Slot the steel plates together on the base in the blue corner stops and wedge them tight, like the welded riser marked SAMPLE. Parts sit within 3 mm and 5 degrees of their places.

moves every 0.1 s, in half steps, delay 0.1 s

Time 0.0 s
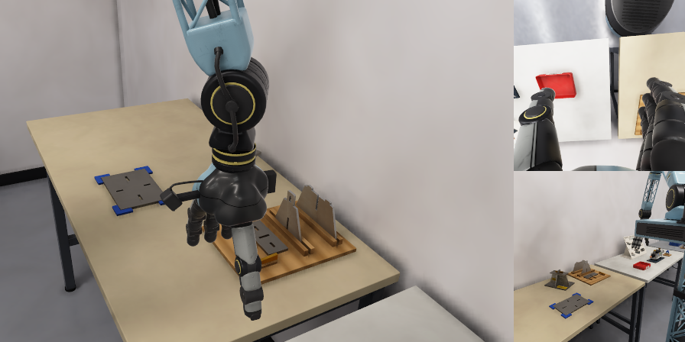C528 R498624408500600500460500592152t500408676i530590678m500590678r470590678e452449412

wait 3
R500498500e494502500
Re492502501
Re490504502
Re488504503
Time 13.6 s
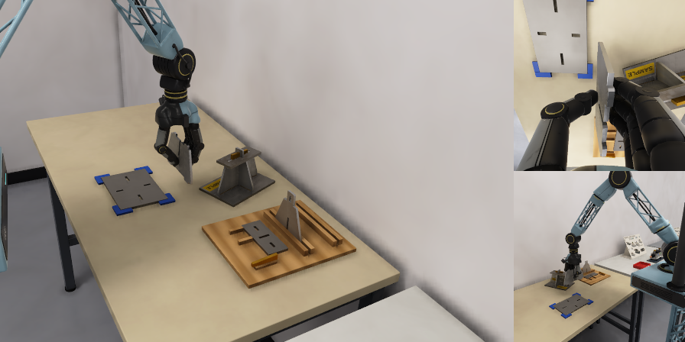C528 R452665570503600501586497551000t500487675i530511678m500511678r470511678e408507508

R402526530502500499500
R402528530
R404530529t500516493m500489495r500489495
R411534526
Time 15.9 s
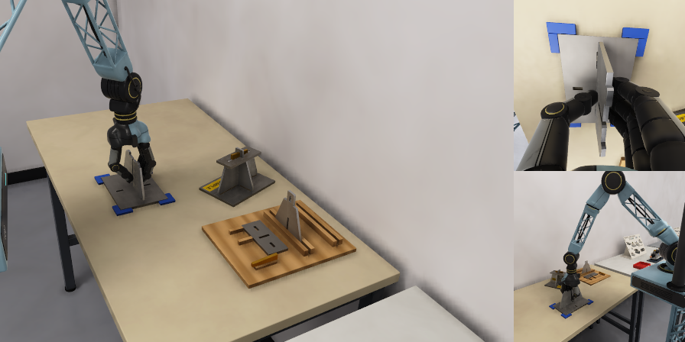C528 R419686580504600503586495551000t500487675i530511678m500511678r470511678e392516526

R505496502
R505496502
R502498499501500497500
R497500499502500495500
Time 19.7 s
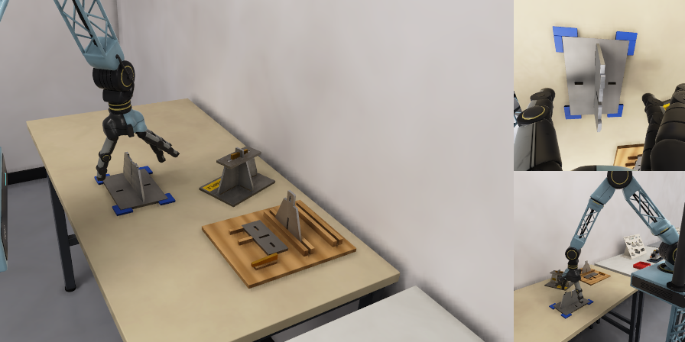C528 R419675579509599506586489551152t500408676i530625657m500590679r470625657e385508519

R569440468t500510500m500491500
R588462461497502503500t500510499m500490499
R595480456t500509499m500490499
R596488456497500503500t500507500m500490500
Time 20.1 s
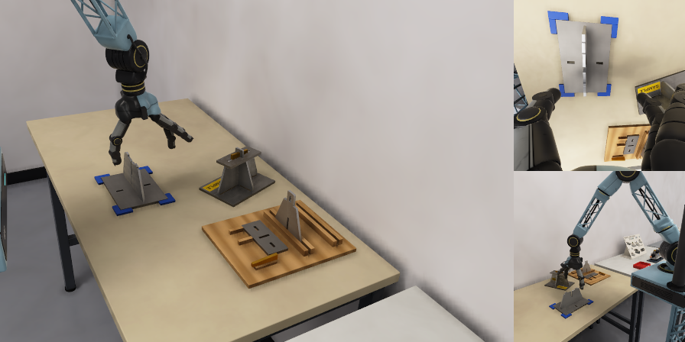C528 R432661573509599506586490550135t500420676i530625657m500578679r470625657e391501508

R596490456t500506500m500490500
R598492455499500503500t500506500m500490500e547506477
R598492455t500507500m500489500e548508479
R596492456499502503500t500508500m500489500e550510478
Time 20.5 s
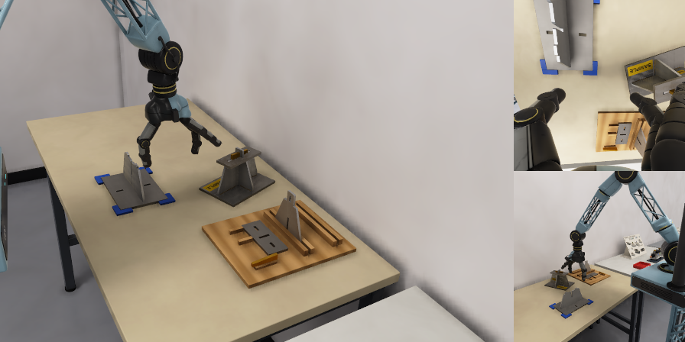C528 R453659564507600504586492551114t500428676i530625657m500565678r470625657e402501502

R598492455t500508500m500488500e552510480
R596492456498500501500t500508500m500488500e550514480
R596492456496500501500t500509500m500488500
R596492456t500509500m500489500
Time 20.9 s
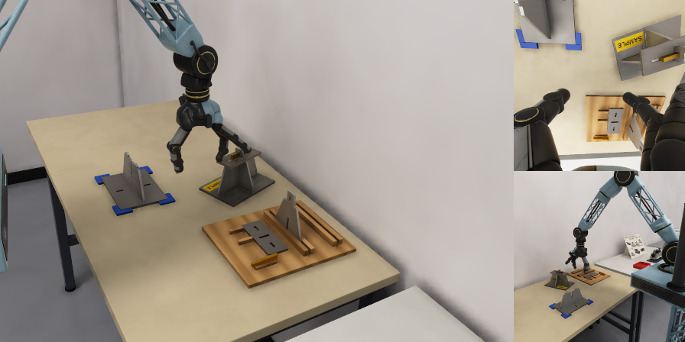C528 R474657555505600504586494550092t500436676i530625657m500551678r470625657e413504498

R596492456499500503500t500509500m500489500
R596492454499500503500t500509500m500489500
R596492456t500509500m500488500
R596492456498500501500t500510500m500488500
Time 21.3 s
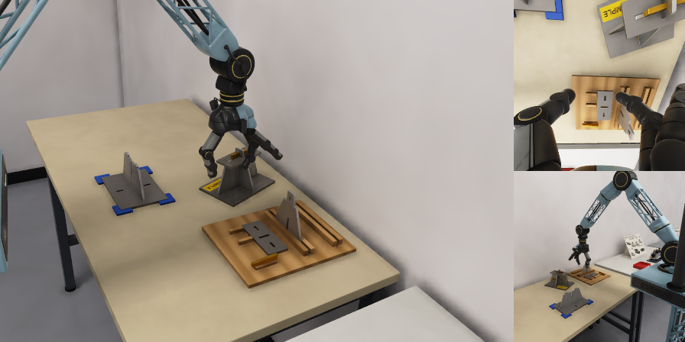C528 R495655545503600502586497551069t500446676i530625657m500538678r470625657e425508494

R596492456t500511500m500488500
R596492456499500503500t500512500m500495500
R595492456t500512500m500494500
R589496459498502501500t500512500
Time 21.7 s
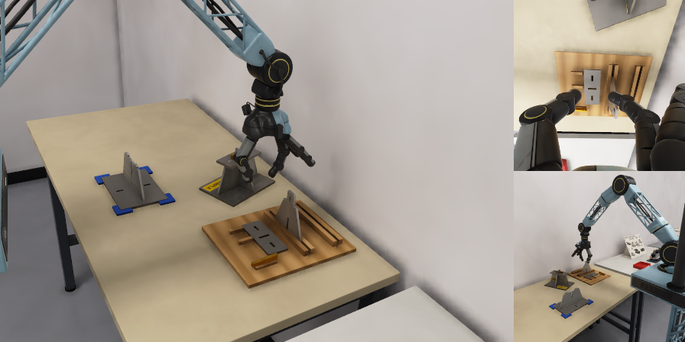C528 R516653536501600501586499551044t500457676i530625657m500525678r470625657e436514490

R567504469t500512500
R546512480500500500500t500512500
R522514489t500505498i500499501m500492497r500498502
R507510497t500501500i500499500m500500499r500501500
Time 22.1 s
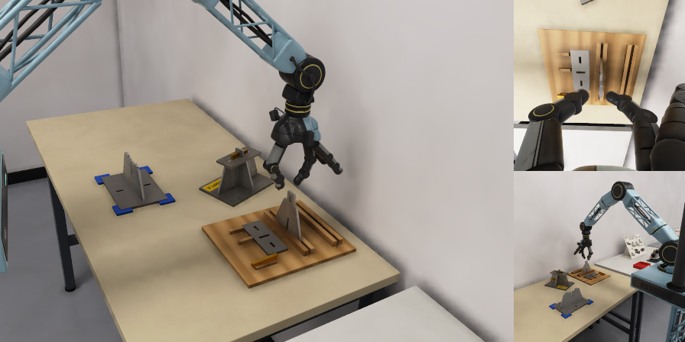C528 R531654529500600500586500550027t500471676i530625657m500521678r470625657e445520487

R500506500t500503500m500502500
Rt500505499m500497499r500499500
Rt500510497i500499501m500488496r500495504
Rt500501500i500505495m500502501r500501499
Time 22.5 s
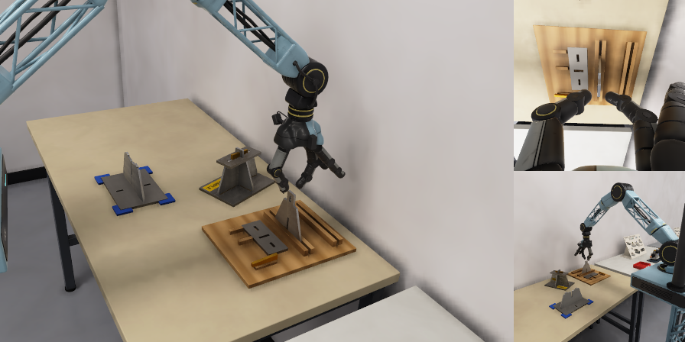C528 R532656529500600500586500550022t500475676i530620661m500520677r470624658e446521487

Ri500503497
Ri500505496r500505496
Rr500505496
hold
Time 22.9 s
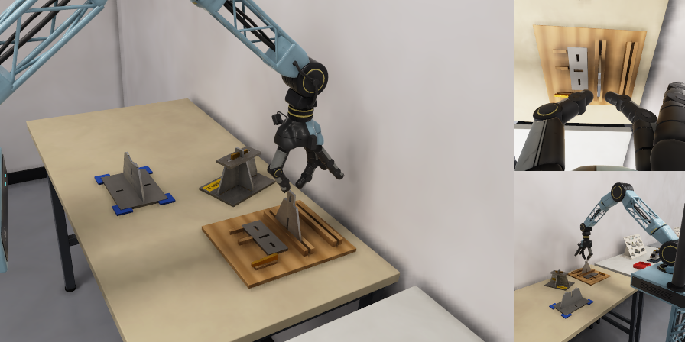C528 R532656529500600500586500550020t500477675i530619662m500520678r470622660e446521487

Ri500505496r500502498
Rr500502498
R500502500
R499514503i500501499r500503497
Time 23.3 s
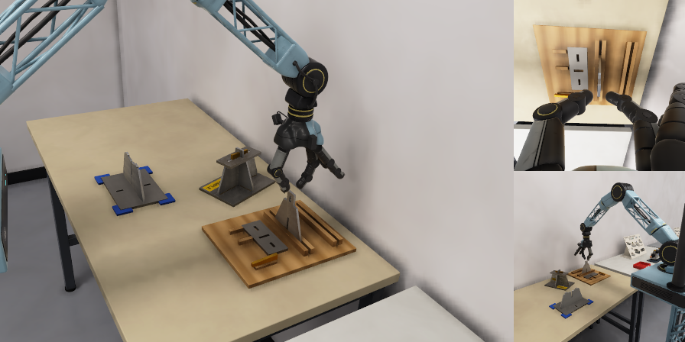C528 R532656529500600500586500550022t500476676i530624658m500521678r470623659e446521487

R499528503
R499534503
R501530502t500501500m500498500r500502498
R500518500t500504500m500495500
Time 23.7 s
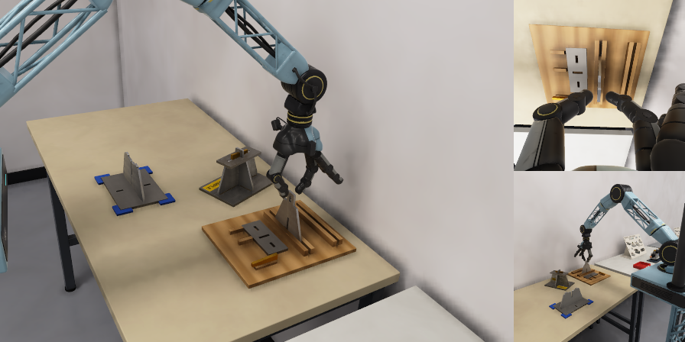C528 R532661529500600500586500550022t500476676i530625657m500521678r470622659e448524488

R500508500
Rt500504500m500495500
Rt500504500m500495500
Rt500504500m500495500
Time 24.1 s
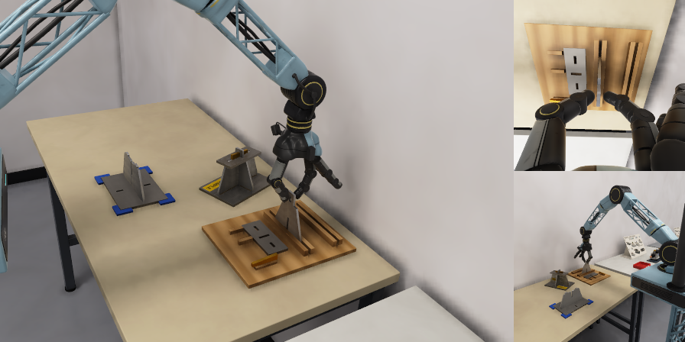C528 R532663529500600500586500550014t500480676i530625657m500517678r470622660e449525489

Rt500504500m500495500
Rt500504500m500495500
Rt500504500m500495500
Rt500503499i500499501m500494497
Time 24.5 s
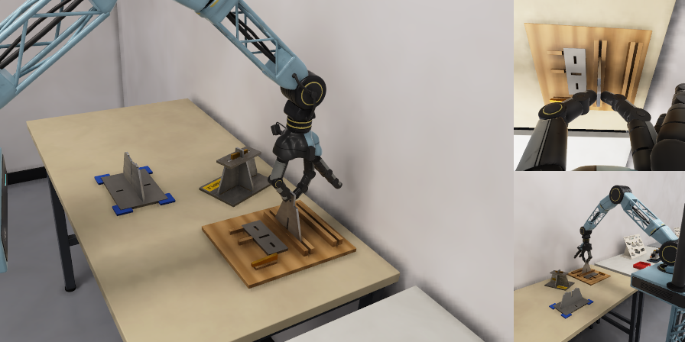C528 R532663529500600500586500550004t500484676i530625657m500511679r470622660e449525489

Rt500510496i500495504m500483492r500499500
Rt500517492i500493506m500473485r500496503
Rt500518491i500493506m500472484r500493505
Rt500519491i500492506m500471484r500494504
Ri500492506r500497502
